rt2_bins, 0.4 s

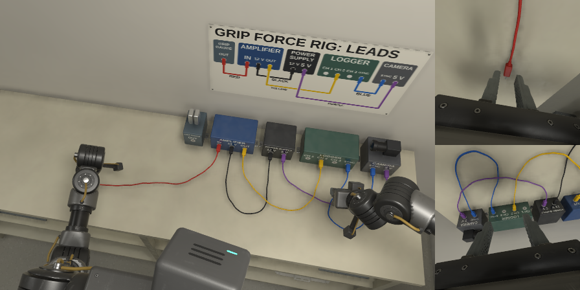R 510 -331 210, 53 6 -85, -11 99 0, 55. L 474 486 43, -1 31 -95, -100 -6 -1, 27. Base. Camera 57 -42 1235, 47 9 -88, 18 -98 -1

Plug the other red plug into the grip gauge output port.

0 128 128 128 128 128 128 128 128 129 125 128 128 128 193 128 128 128
